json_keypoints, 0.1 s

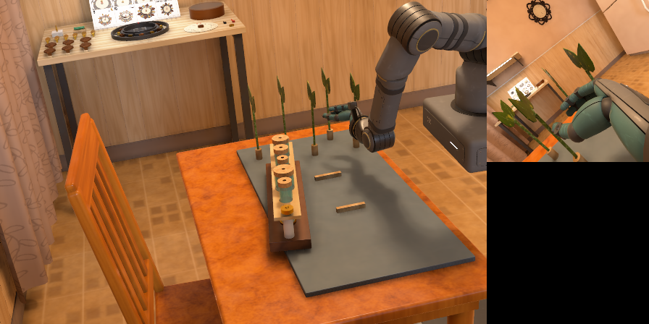R 393 -192 141, 75 -66 -9, -66 -75 -1, 22, tips 13 22 104, 18 57 105, 3 57 105. Base. Camera 752 1483 845, -6 -90 -43, -99 12 -11
{"arm": {"points": [303.6, -113.0, 152.5, 407.1, -176.2, 141.6, 379.4, -207.6, 141.1], "thumb": [12.9, 22.4, 104.1], "index": [17.8, 56.8, 105.0], "middle": [3.4, 56.8, 104.8]}, "base": [0.0, 0.0, 0.000]}

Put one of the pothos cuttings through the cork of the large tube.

{"arm": {"points": [316.9, -125.4, 150.2, 420.6, -188.5, 139.7, 392.6, -220.2, 139.1], "thumb": [13.1, 21.9, 104.0], "index": [17.8, 56.7, 105.0]}, "base": [0.2, 0.1, 0.000]}
